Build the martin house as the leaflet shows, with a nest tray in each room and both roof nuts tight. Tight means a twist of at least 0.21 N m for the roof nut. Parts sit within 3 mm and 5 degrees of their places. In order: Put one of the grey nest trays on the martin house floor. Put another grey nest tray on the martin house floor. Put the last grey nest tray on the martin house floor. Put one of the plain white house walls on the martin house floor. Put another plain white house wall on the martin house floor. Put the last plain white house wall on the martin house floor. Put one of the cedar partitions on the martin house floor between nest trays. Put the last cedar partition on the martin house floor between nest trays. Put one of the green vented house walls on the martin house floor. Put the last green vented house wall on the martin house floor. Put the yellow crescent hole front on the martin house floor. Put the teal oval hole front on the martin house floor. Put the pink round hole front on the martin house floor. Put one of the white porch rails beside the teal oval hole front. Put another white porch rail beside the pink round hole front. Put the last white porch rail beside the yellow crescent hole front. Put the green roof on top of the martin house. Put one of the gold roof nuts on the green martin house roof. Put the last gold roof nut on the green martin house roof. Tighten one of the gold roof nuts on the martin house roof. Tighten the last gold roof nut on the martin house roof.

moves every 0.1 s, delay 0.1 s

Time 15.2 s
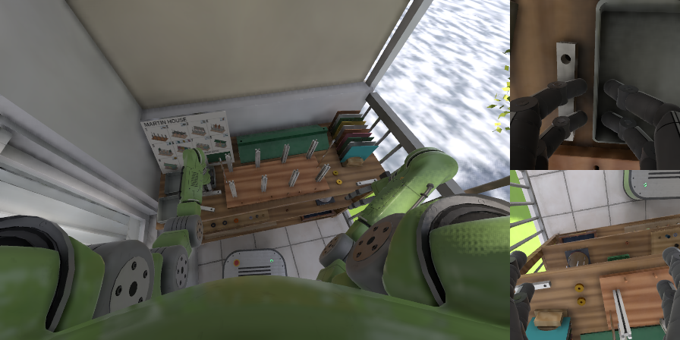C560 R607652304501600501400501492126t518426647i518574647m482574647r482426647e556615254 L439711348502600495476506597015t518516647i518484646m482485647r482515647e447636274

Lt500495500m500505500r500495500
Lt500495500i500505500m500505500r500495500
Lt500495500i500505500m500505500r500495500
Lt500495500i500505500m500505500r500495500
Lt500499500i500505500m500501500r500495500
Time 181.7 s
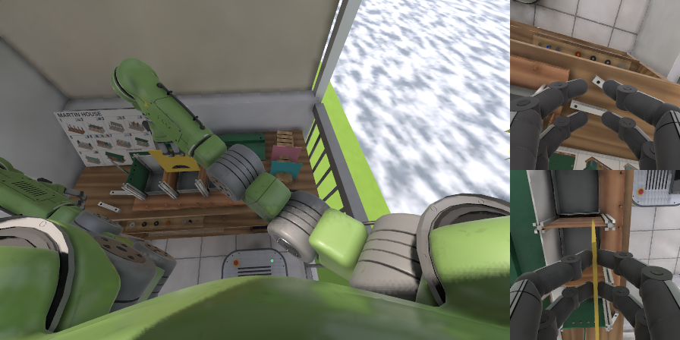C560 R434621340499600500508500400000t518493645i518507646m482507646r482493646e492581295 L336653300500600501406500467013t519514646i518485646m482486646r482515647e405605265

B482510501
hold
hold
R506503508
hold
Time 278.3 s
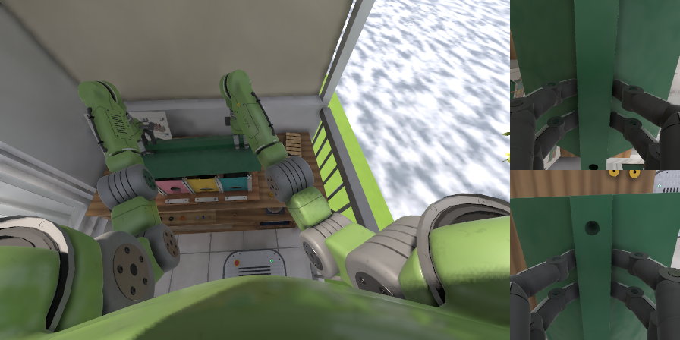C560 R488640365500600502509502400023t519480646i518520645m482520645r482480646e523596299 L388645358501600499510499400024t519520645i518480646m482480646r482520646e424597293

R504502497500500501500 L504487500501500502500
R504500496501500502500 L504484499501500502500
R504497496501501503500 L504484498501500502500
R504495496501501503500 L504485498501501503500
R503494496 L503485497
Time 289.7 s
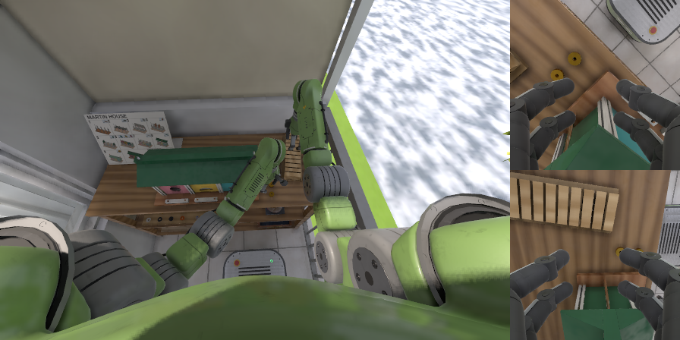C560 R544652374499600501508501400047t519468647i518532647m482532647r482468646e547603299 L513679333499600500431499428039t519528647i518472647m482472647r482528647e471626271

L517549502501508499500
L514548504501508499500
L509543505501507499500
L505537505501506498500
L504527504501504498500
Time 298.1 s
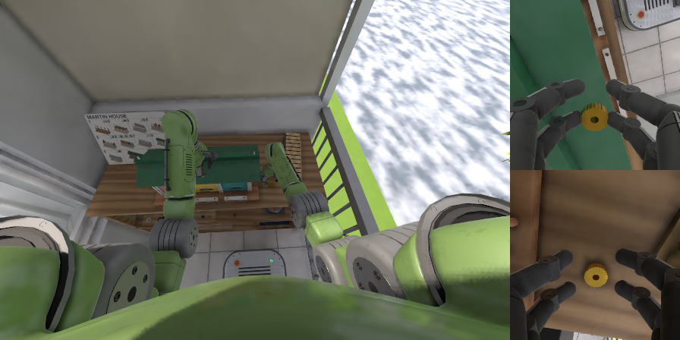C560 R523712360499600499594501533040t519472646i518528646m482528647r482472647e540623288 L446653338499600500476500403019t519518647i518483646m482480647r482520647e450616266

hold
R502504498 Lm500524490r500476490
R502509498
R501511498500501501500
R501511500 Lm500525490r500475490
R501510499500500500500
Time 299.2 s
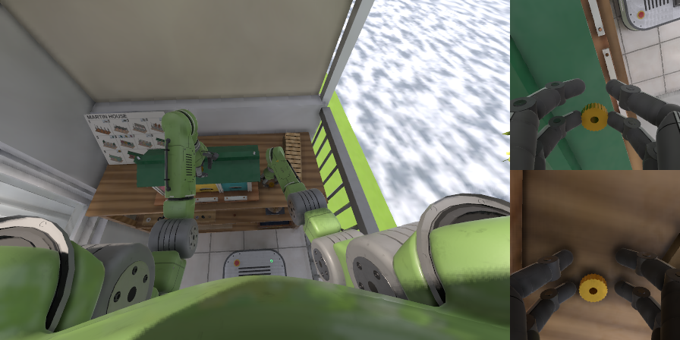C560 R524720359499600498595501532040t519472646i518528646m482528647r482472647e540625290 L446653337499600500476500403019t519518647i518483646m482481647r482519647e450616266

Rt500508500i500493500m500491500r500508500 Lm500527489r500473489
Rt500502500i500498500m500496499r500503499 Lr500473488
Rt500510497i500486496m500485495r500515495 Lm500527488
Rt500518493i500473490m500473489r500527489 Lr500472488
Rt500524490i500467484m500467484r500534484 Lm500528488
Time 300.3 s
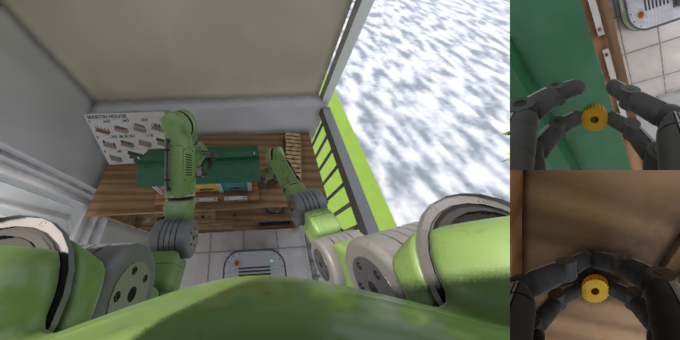C560 R524720359499600498595502532000t518491642i518503640m482519645r482480645e540625290 L446653337499600500476500403019t519518647i518483646m482481647r482519647e450616266

Rt500499500i500501500m500482493r500518493 Lr500470486
R500499498t500499500i500502501m500484494r500516494 Lm500530486
R500498498t500498501i500504502m500486495r500514496
R500494498t500498501
R501491498 Lr500469486
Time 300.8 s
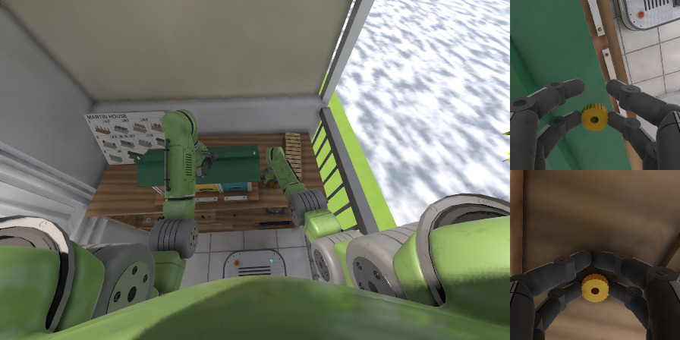C560 R524719359499600498595502532000t518489643i518506641m482519646r482480646e540625290 L446653337499600500476500403019t519518647i518483646m482481647r482519647e450616266

R501489498i500501500m500487495r500514495 Lm500531485
R501488499 Lr500469485
R500492499m500486495
Ri500499500r500515495 Lr500468485
Rt500501500m500485495 Lm500532485
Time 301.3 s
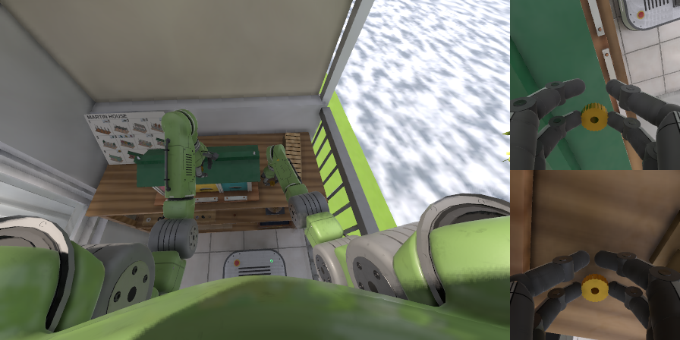C560 R524715359499600498595502532004t518488643i518508642m482519646r482480646e540624288 L446653338499600500476500403019t519518647i518483646m482481647r482519647e450616266

Ri500499499r500515494 Lm500532484
R501498499 Lr500468484
R501490500t500499500i500501500m500486495r500514495
R502481502i500502501m500487495 Lm500533484r500467484
R508471506r500513496
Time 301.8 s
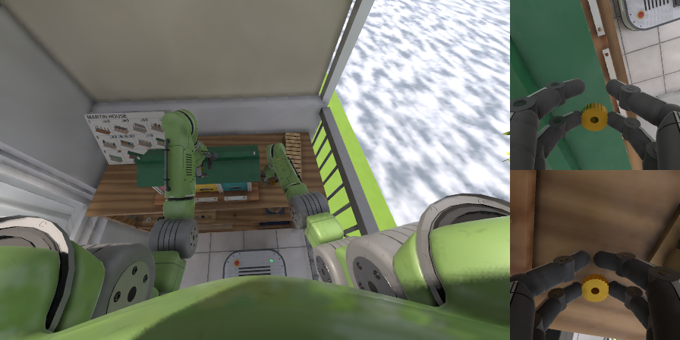C560 R524712359499600498595502532003t518488643i518507641m482520646r482480646e540624287 L446653337499600500476500403019t519518647i518483646m482481647r482519647e450616266

R514463511500499500500i500500501m500486495r500514495
R519459517t500501499i500498499m500484494r500516494 Lm500533483
R522457522t500502499i500497499m500483494 Lr500467483
R524456523500499500500 Lm500534483r500466483
R526456521499498500500i500498499r500517494
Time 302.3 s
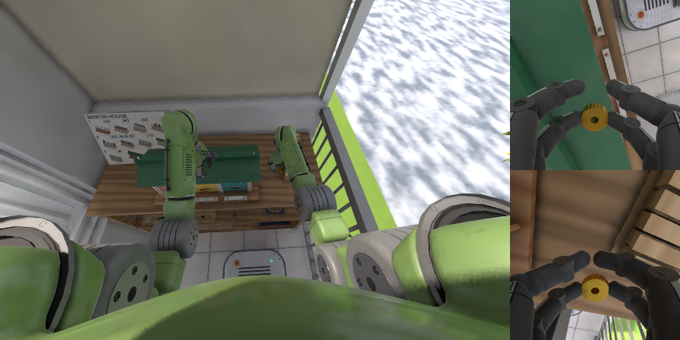C560 R534689369498600499594502534001t518489642i518506641m482519646r482480646e544615292 L446653338499600500476500403019t519518647i518483646m482481647r482519647e450616266

R525455520
R524455520500499499500i500501500m500484494r500516494 Lm500534482
R524457521500499499500t500499500
R524459523500499500500m500485495r500515495 Lm500535482r500465482
R524460525500498500500
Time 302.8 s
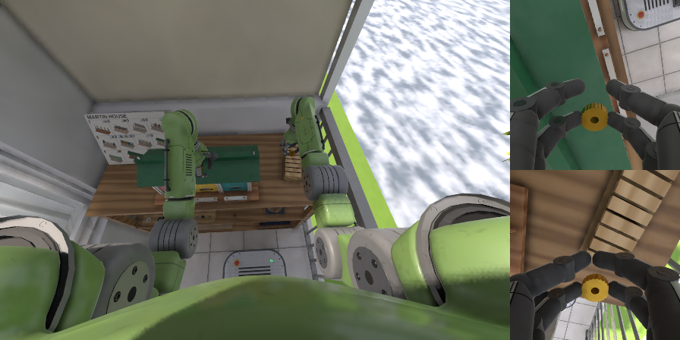C560 R546668380499600499593502536001t518489642i518506641m482520646r482480646e548605300 L446653337499600500476500403019t519518647i518483646m482481647r482519647e450616266

R523461526t500501500i500499500m500483494r500517494
R522464524500499499500e509473527
R519470519i500498499m500482493e508481523 Le500499502
R514477513500499500500i500499500m500483494 Lm500536481r500464481
R508483507i500501500m500484494r500516494
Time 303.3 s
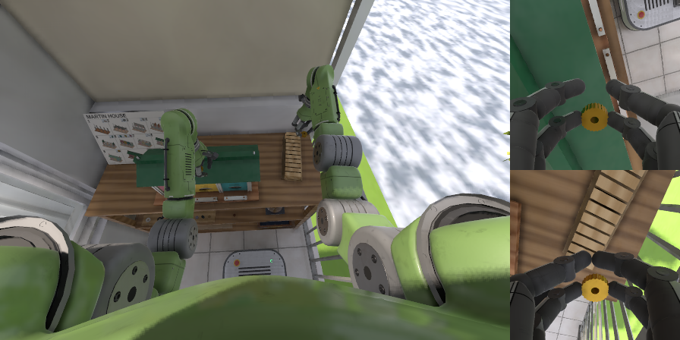C560 R558649393499600498593502538000t518490642i518505641m482519646r482480646e553590314 L446652337499600500476500403019t519518647i518483646m482481647r482519647e450615265

R504491502t500499501r500515495
R501496499i500502501m500485495
Rt500499500i500502501m500486495r500514495
Rt500499500i500502501
Rm500487495r500513495
Rm500486495r500514495
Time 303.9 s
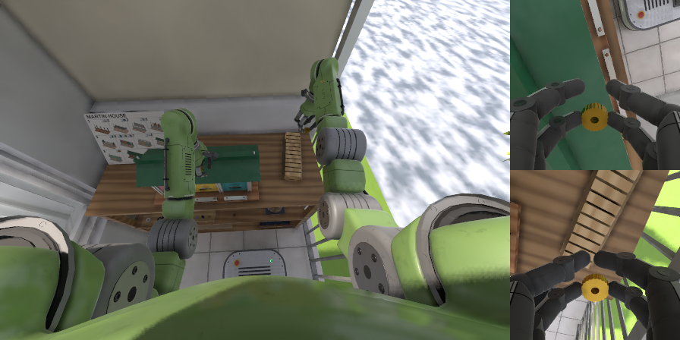C560 R559646394499600498592502538003t518488643i518508642m482520646r482480646e554586316 L446652337499600500476500403019t519518647i518483646m482481647r482519647e450615266

R499499498t500501499i500498499m500484494r500516494 Lr500464480
hold
Rm500483494r500517494
Rt500501500i500498499 Lm500536480
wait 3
Ri500501500m500484494r500516494 B499501500
Rt500499500 B499502500
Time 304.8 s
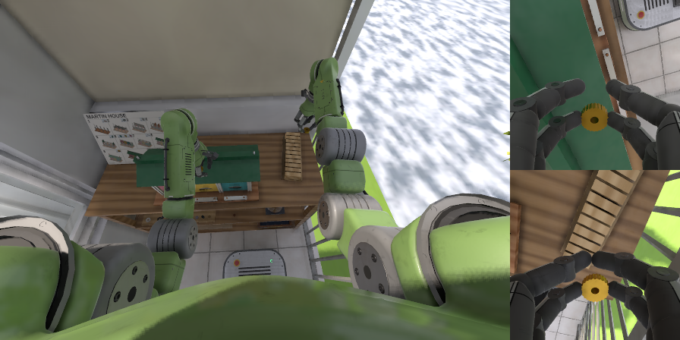C560 R559646394499600498592502538000t518490642i518505640m482519646r482480646e554586316 L446652337499600500476500403019t519518647i518483646m482481647r482519647e450615265

Ri500502501m500485495r500515495 B499503500
Rt500499501 B498504500
Rt500501500i500499500m500483494r500517494 B498506500
Ri500498499m500482493 B498507500
Rm500483494 B497507500
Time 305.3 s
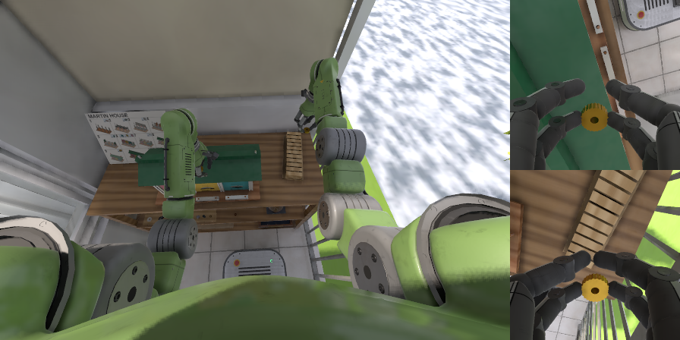C560 R559646394499600498592502538001t518489643i518506641m482519646r482480646e554586316 L445652337499600500476500403019t519518647i518483646m482481647r482519647e450615266

Rt500499500i500501500m500484494r500516494 B497508500
Ri500502501m500485495r500515495 B497509500
Rm500486495r500514495 B497509500
Rm500485494r500515494 B496509500
Rt500501500i500499500m500483494r500517494 B496510500
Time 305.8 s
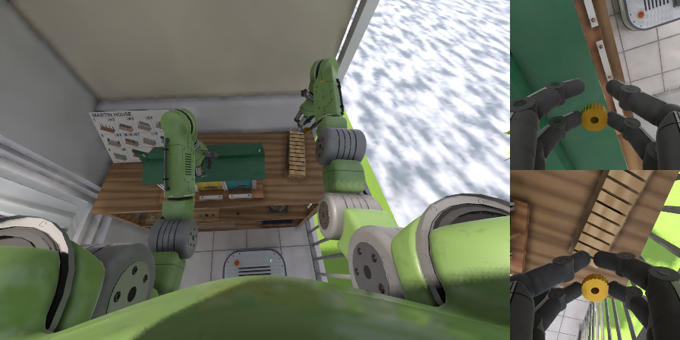C560 R559646394499600498592502538002t518489643i518507641m482520646r482480646e555586316 L446652337499600500476500403019t519518647i518483646m482481647r482519647e450615266

Ri500498499 B497510500
B497510500
B496510500
Rt500499500i500501500m500484494r500516494 B496510500
Ri500502501m500485495r500515495 B497509500
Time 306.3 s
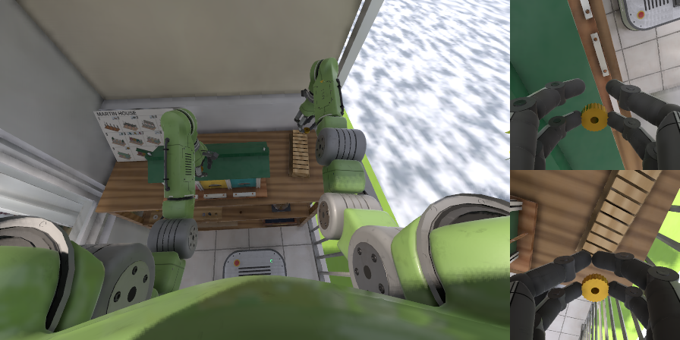C560 R559646394499600498592502538000t518489643i518505641m482519646r482480646e554586316 L446652337499600500476500403019t519518647i518483646m482481647r482519647e450615265

Rm500486495r500514495 B497508500
Ri500501501m500485495r500515495 B497507500
Rt500501500i500499500m500483494r500516494 B498507500
Ri500498499r500517494 B498506500
B498505500
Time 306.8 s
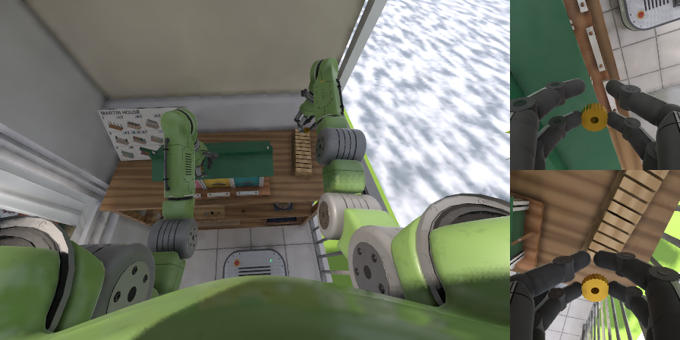C560 R559646394499600498592502538001t518489643i518506641m482519646r482480646e554586316 L446652337499600500476500403019t519518647i518483646m482481647r482519647e450615266

Rr500516494 B498504500
Rt500499500i500501500m500484494 B499503500
Ri500502501m500485495r500515495
Rt500498500m500486495r500514495 B500501500
Rt500499501m500485495
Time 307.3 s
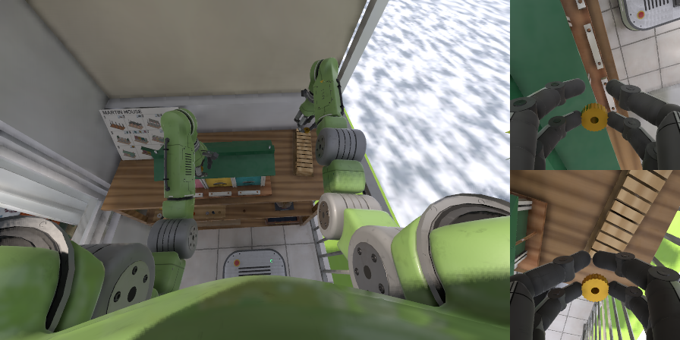C560 R559646394499600498592502538002t518488643i518507641m482520646r482480646e554586316 L446652337499600500476500403019t519518647i518483646m482481647r482519647e450615266

Rt500501500i500499500m500483494r500516494 B499502500
Rt500502499i500497498m500482493r500518493 B499503500
Rt500502499i500498499r500517494 B499504500
Rt500501500m500483494 B498505500
Rt500500501i500501501m500484494r500516494 B497506500
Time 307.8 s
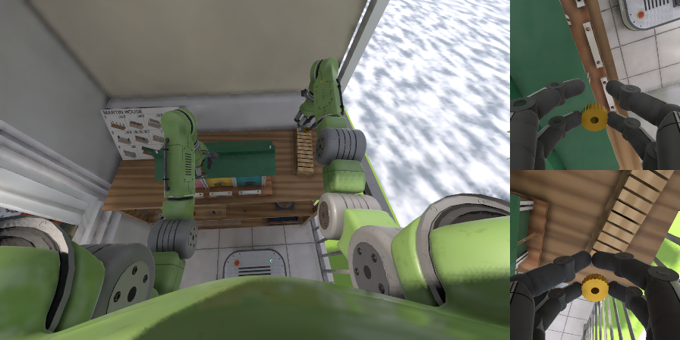C560 R559646394499600498592502538000t518490642i518505640m482519646r482480646e554586316 L445652337499600500476500403019t519518647i518483646m482481647r482519647e450615266

Rt500499500 B497507500
Rt500499500m500485494r500515494 B498508500
Rt500498500i500502501m500486495r500514495 B497509500
B497509500
Rt500499500i500501500m500485495r500515495 B497509500
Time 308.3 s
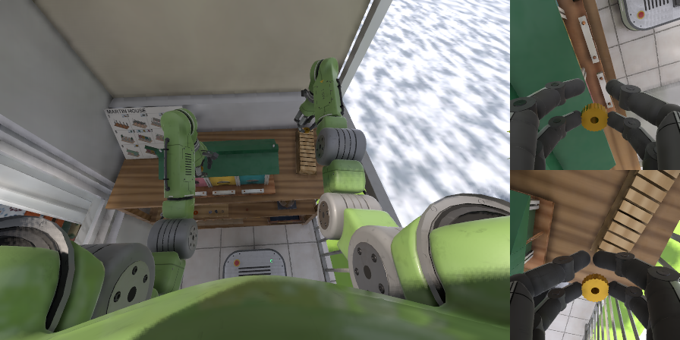C560 R559646394499600498592502538003t518488643i518507642m482520646r482480646e554586316 L446652337499600500476500403019t519518647i518483646m482481647r482519647e450615265

Rt500502500i500498499m500484494r500516494 B497510500
Rt500503499i500497498m500482493r500517493 B496510500
Rr500518493 B496510500
B496510500
Rt500499500i500500501m500483494r500516494 B497509500
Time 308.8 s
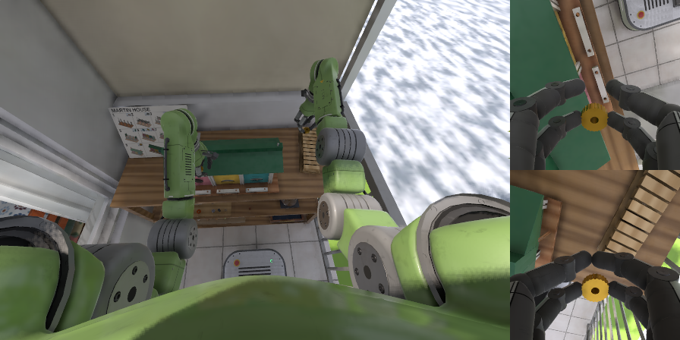C560 R559646394499600498592502538000t518490642i518505640m482520646r482480646e555586316 L446652337499600500476500403019t519518647i518483646m482481647r482519647e451615266

Ri500501501m500484494 B497509500
Rt500499501 B497508500
B497508500
B497507500
B498506500
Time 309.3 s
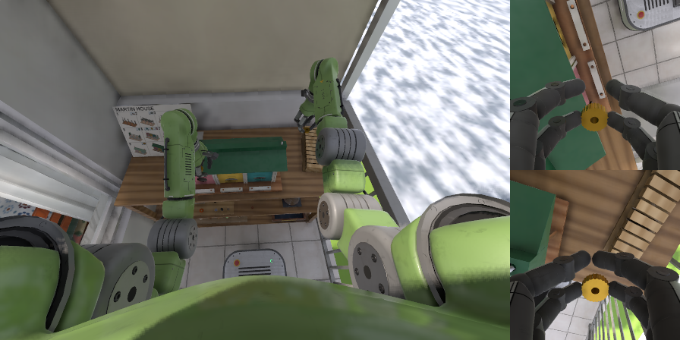C560 R559646394499600498592502538001t518489643i518506641m482520646r482480646e555586316 L446652337499600500476500403019t519518647i518483646m482481647r482519647e450615266

Ri500501501m500485495r500515495 B498505500
Rt500499500i500502501m500486495r500514495 B499504500
Rr500513495 B499503500
Rt500498501i500502501m500487496r500513496
Rt500499500i500501500m500486495
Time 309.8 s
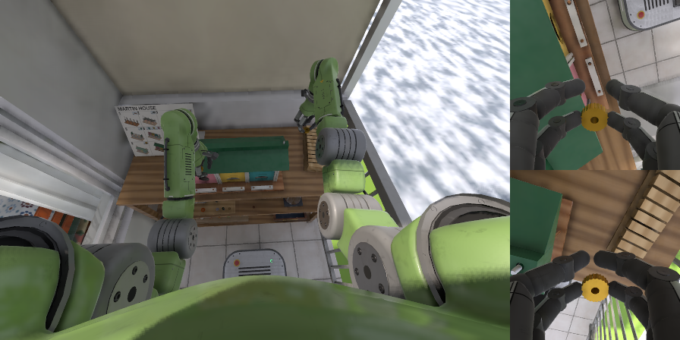C560 R559646394499600498592502538003t518488643i518507642m482520646r482480646e554586316 L446652337499600500476500403019t519518647i518483646m482481647r482519647e450615266

Rt500501500i500499499m500485495r500515495 B500501500
Ri500499499 B499502500
Rt500502499i500498499m500484494r500516494 B499503500
Rt500500499i500499499 B498504500
Ri500501500m500485495r500515495 B498505500
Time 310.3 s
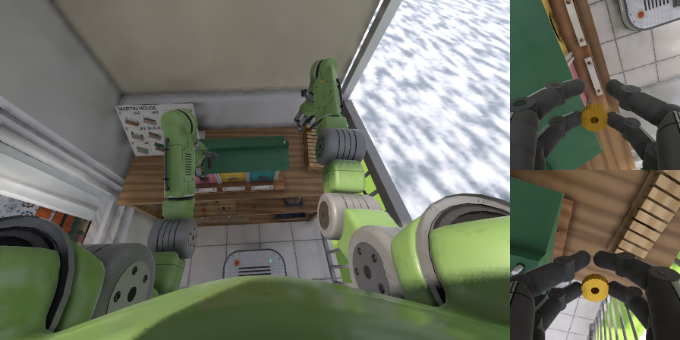C560 R559646394499600498592502538001t518489642i518506641m482520646r482480646e554586316 L445652337499600500476500403019t519518647i518483646m482481647r482519647e450615265

Ri500501500m500485494 B498507500
Rt500501500i500498500m500483494r500517494 B498508500
Rt500503499i500496498m500481492r500519492 B497508500
Ri500496498m500480492r500520492 B497508500
Ri500498499m500481493r500519493 B496509500
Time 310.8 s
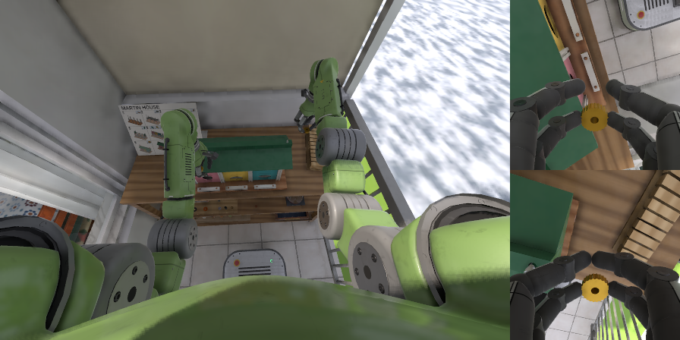C560 R559646394499600498592502538000t518490642i518505640m482519646r482480646e555586316 L446652337499600500476500403019t519518647i518483646m482481647r482519647e451615266

Rt500500501i500500501m500482493r500518493 B496510500
Rm500483494r500517494 B496510500
Rt500499500i500501500r500516494 B497510500
Rt500498500i500502501m500485495r500515495 B497509500
Rt500497501i500503502m500487496r500513496 B497509500
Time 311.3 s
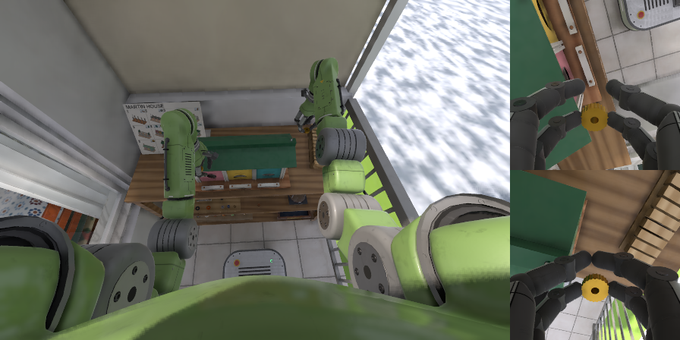C560 R559646394499600498592502538000t518490642i518505641m482519646r482480646e555586317 L446652337499600500476500403019t519518647i518483646m482481647r482519647e451615266

Rt500498501i500502501m500486495 B496509500
Rt500501500i500499499m500484494r500516494 B497509500
B497508500
Ri500499499 B497508500
Rm500485494r500515495 B497507500
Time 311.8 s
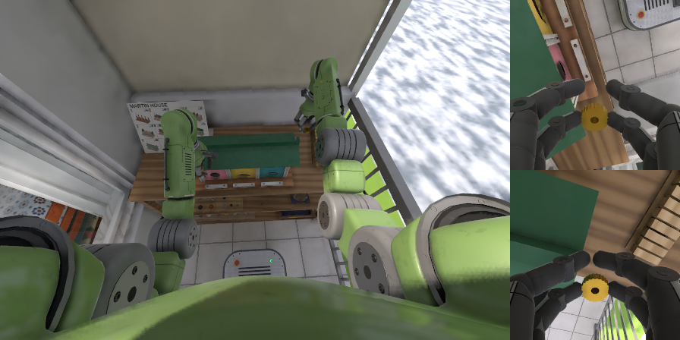C560 R559646394499600498592502538001t518489643i518506641m482520646r482480646e554586316 L446652337499600500476500403019t519518647i518483646m482481647r482519647e450615266

Rt500499500i500501501m500485495 B498505500
Rr500514495 B499504500
Rm500486495 B499504500
Rm500485495r500515495
Rt500501499i500499499m500484494r500516494
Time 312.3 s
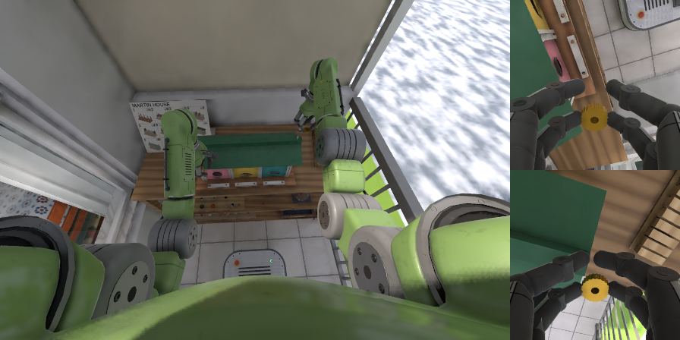C560 R559646394499600498592502538003t518488643i518507642m482520646r482480646e554586316 L446652337499600500476500403019t519518647i518483646m482481647r482519647e450615266

Ri500498499 B500501500
Rt500501500m500483494r500517494 B499503500
Rt500501500 B498505500
B497506500
B497508500
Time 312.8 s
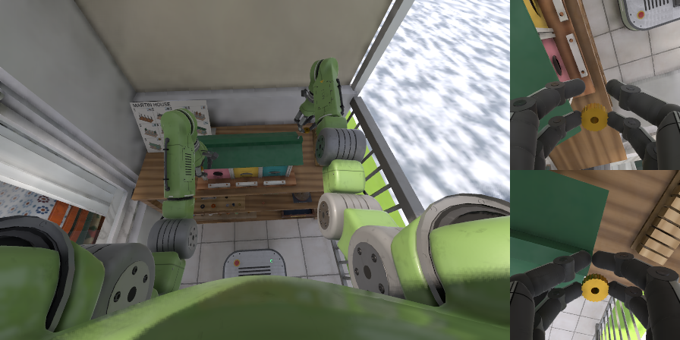C560 R559646394499600498592502538000t518489642i518505641m482519646r482480646e554586316 L445652337499600500476500403019t519518647i518483646m482481647r482519647e450615265

Rt500499500i500501500m500484494r500516494 B497509500
Rm500485494 B497509500
Rr500515495 B497508500
Rt500501500m500484494r500516494 B498507500
Ri500499500m500483494r500517494 B498505500
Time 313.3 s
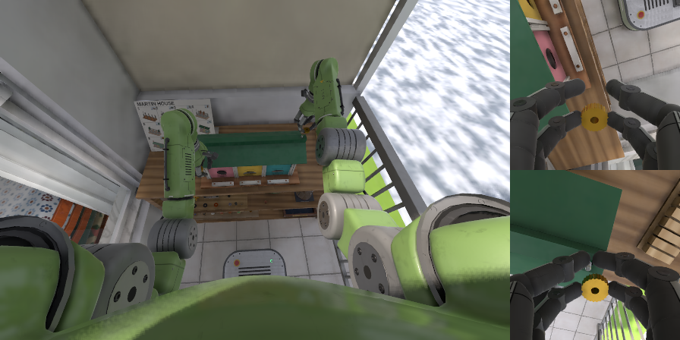C560 R559646394499600498592502538001t518489642i518506641m482519646r482480646e554586316 L446652337499600500476500403019t519518647i518483646m482481647r482519647e450615266

B499503500
hold
Rm500484494r500516494
Rt500499500i500501500m500485494
Rt500499501i500502501m500485495r500515495
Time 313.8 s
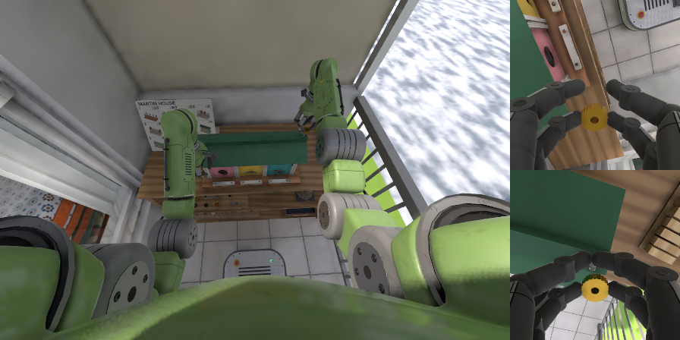C560 R559646394499600498592502538000t518489642i518505641m482519646r482480646e554586316 L446652337499600500476500403019t519518647i518483646m482481647r482519647e450615266

Rt500499501m500486495
Ri500501500m500485494
Rm500486495r500514495
Rt500499500i500501500
Ri500502501m500487496r500513496
hold
R499501499t500501500i500499500m500485495r500515495 L499499500500499500500
R498505499t500502499i500498499m500484494r500516494 L498498506500497500500
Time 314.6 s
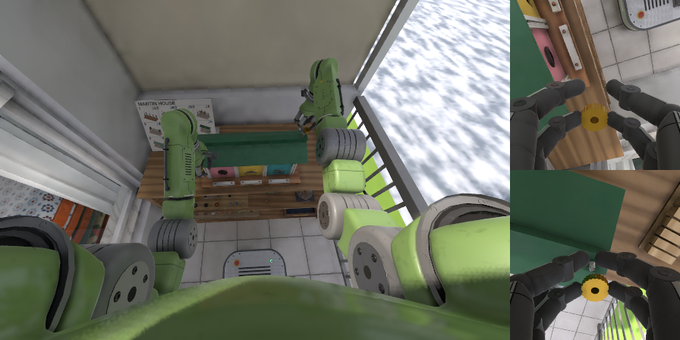C560 R559646394499600498592502538004t518488643i518508642m482520646r482480646e554587316 L446652337499600500476500403019t519518647i518483646m482481647r482519647e450615266

R497508500 L496497512500494500500
Rt500500499r500515495 L493496520500490500500e497492520
R499501499t500499500m500485494e499505501 L491496526500488500500e496489526
L490493530501485500500e496487530
Rt500501500i500498500m500483494r500517494e500503501 L489492533501484500500e495484531
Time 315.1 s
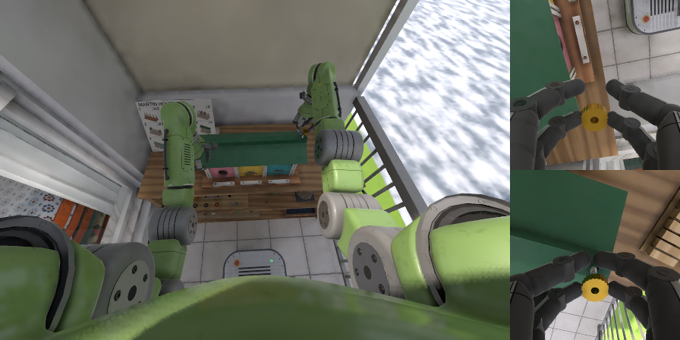C560 R558650395499600498592502539002t518489642i518506641m482519646r482480646e554589316 L442651347499600499493499400019t519518647i518483646m482481647r482519647e448610278

R500497499i500498499m500483493 L489491535501483500500e495485534
L489493535501483500500e494488534
Ri500500499m500484494 L489494536502483500500
Ri500501500r500516494 L489494537502483501500
Rt500499500i500502501 L490496535501483501500
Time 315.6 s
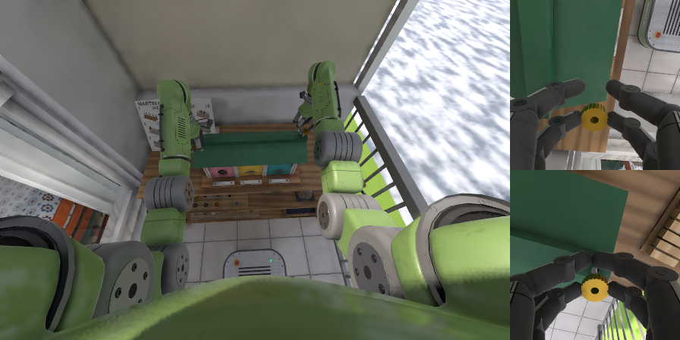C560 R558648395499600498592502538000t518490642i518505640m482519646r482480646e554589316 L437647367499600498524499403019t519518647i518483646m482481647r482519647e445602296

Rm500485494 L491498531501484500500
L492500526502486500500
Rt500501500i500498500m500483494r500517494 L493501520502489500500
Ri500498499r500518493 L496501514502492500500
L498500508502494500500
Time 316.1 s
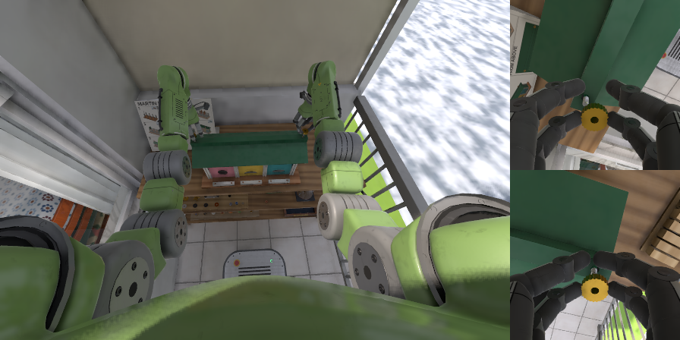C560 R558649394499600498592502538001t518489642i518506641m482519646r482480646e554589316 L433648381499600498547498412019t519518647i518483646m482481647r482519647e443598307

Rr500517494 L499500502
Rt500499500i500501500m500484494r500516494
Ri500502501m500485495r500515495
hold
Ri500500501m500484494r500516494
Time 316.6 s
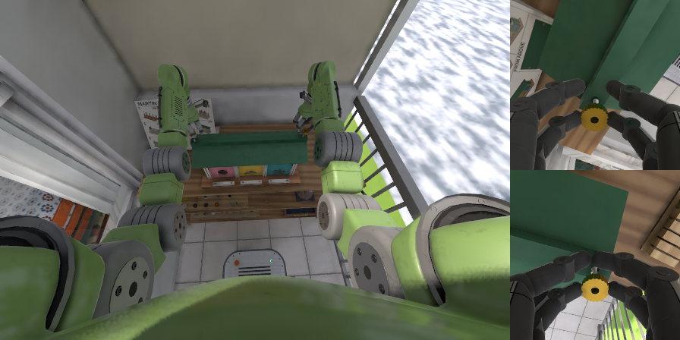C560 R558649395499600498592502538001t518489642i518506641m482519646r482480646e554589316 L433648384499600499552500414019t519518647i518483646m482481647r482519647e442598309

Rt500501500i500499500m500483494r500517494
Ri500498499
Ri500499499
Rm500484494r500516494
Rt500499500i500501500m500485494
Rt500499501i500502501m500485495r500515495
Rt500499501i500502501
R499502498i500501500 L499501497
R499505497501499500500i500501500 L499503496
R499507497t500499500m500486495r500514495 L499505496
R499508498i500501501 L499505497
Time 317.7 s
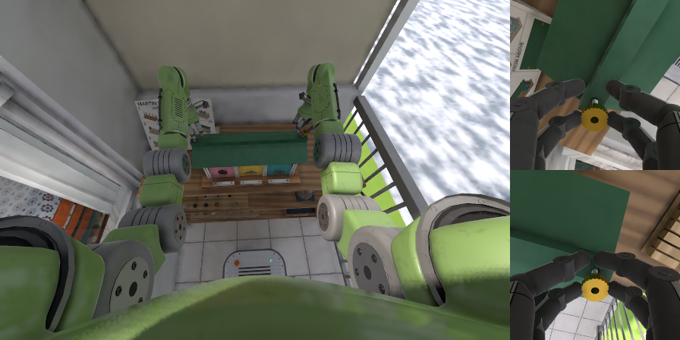C560 R558651394499600499592502539003t518488643i518507641m482520646r482480646e554591315 L433650383499600500551500414019t519518647i518483646m482481647r482519647e442599309

R499508498i500501501 L499506497
R499506498t500501500i500499500m500485495r500515495 L499506497
R500506498t500502499i500498499m500484494r500516494 L499506498
R500506498 L499506498
R500504498t500500499i500500499m500485495r500515495 L500506498
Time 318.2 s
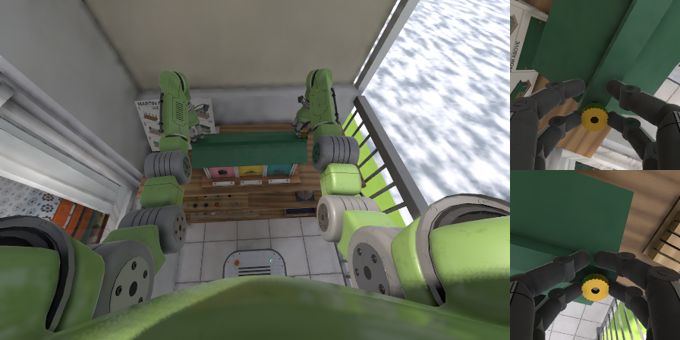C560 R558655395499600499592501539001t518489643i518506641m482520646r482480645e553593315 L432653383499600499552500414019t519518647i518483646m482481647r482519647e442601308

Rt500499500i500501500m500485495 L500506497
Ri500500501m500484494 L500503498
Rt500502500i500498500m500482494r500517494
Ri500497499m500482493r500518494
L501499498
Rt500499500i500501500m500484494r500515495
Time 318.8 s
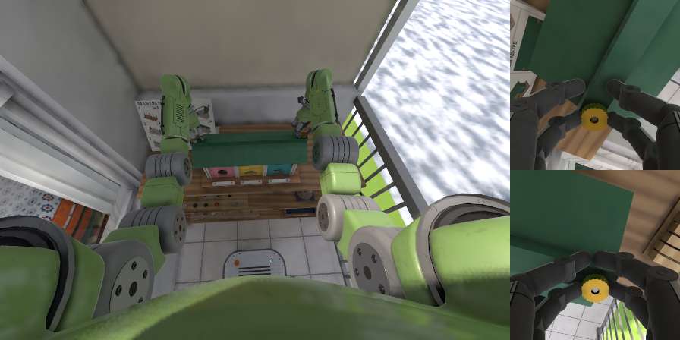C560 R558655395499600499592501539000t518490642i518505641m482519646r482480645e553593316 L432655383499600499552500414019t519518647i518483646m482481647r482519647e442602308

R500502498500506500500t500498501i500503501m500486495r500514495 L501499498499505500500
R501502498500513500500t500497501m500487496r500513496 L501499497499512500500
R501501498500516500500 L502499495500516500500
R502501498500517500500t500499500m500485495r500513496 L501499494501517500500t500501500i500498500m500535481r500465481
R501500498500513501500t500498500i500503501m500488496r500510497 L501499496500512500500t500507500i500493500m500530483r500471483
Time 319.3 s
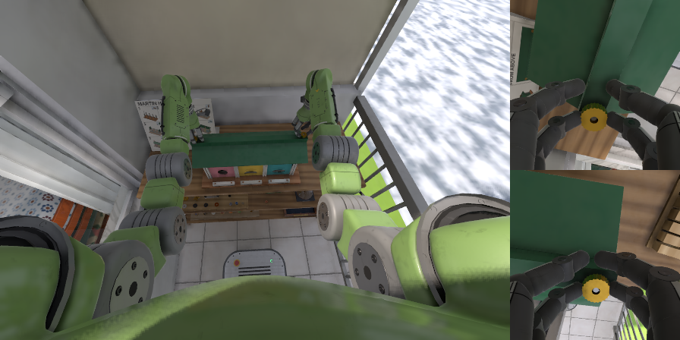C560 R558655395499600499598501522004t518487643i518508642m482520646r482481645e554593316 L432655382499600499535500406019t519518647i518483646m482480647r482518646e442602307

Rt500491502i500511503m500498499r500501499 L501498497500506500500t500511500i500489500m500525485r500477486
R500500497500502500500t500486503i500519504m500506500r500492501 Lm500523486r500479487
Rt500487503i500518504m500508501r500490501 L500499498m500522488r500481489
Rm500508501r500491501 L499499498m500520490r500482491
Rm500505501r500496501 Lm500519492r500484493
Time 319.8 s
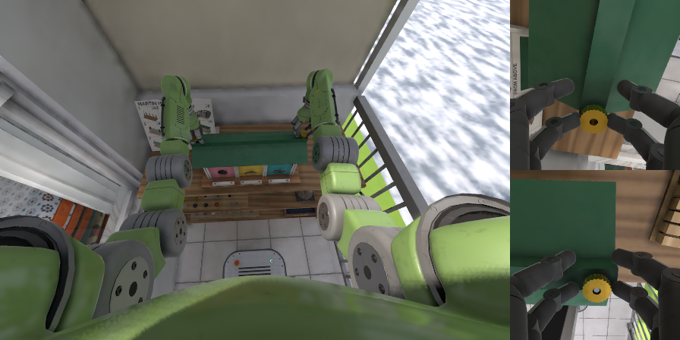C560 R559655395499600499599501513039t519472647i518527646m482528646r482472646e554594316 L432655381499600500527500404041t519529647i518472646m482480644r482519643e443602306

R500498498m500502500 L500499498m500517493r500485494
Rt500499500 Lm500516494r500487495
Lm500514495r500488496
Lm500512496r500490497
Rt500501500i500499500m500499500r500502500 Lt500499500i500501500
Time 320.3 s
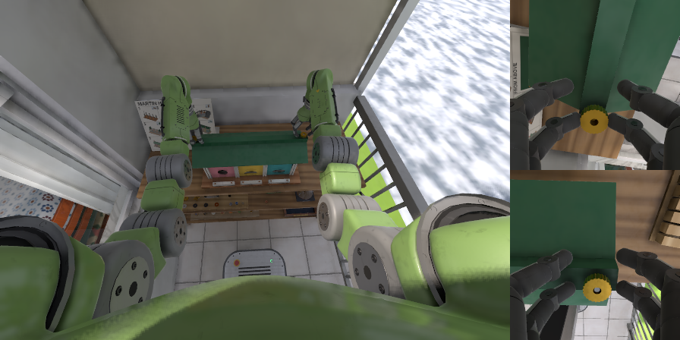C560 R559655395499600499599501513042t519471647i518529647m482530646r482471647e554594316 L432655381499600500527500404041t519529647i518471646m482480644r482520644e443602307

Rt500503499i500496499m500496499r500504499 L500499498500501500500m500511497r500491498
R500499498500501500500t500501500i500499500m500499500r500501500 L501498498m500510498r500493499
Rm500499500 Lm500508499r500494499
L500499498m500507499r500495499
Lm500506499r500497499
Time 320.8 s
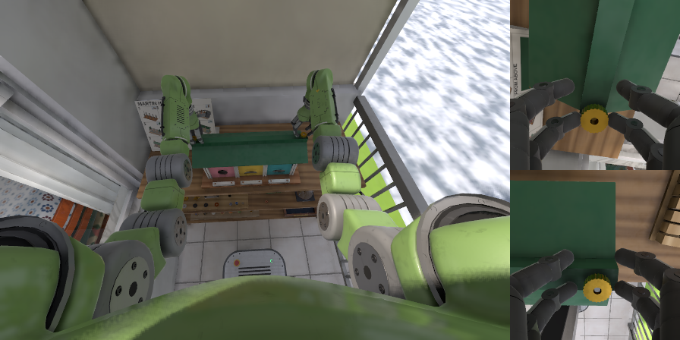C560 R559655395499600499599501512039t519472647i518527647m482528646r482473647e554594316 L432655381499600499526500403040t519528647i518472646m482480645r482520645e443602307

Lm500505499r500498500
Lm500503499r500499500
Lm500502500r500500501
Lm500501500r500501501
R500498498 Lm500500501r500502500
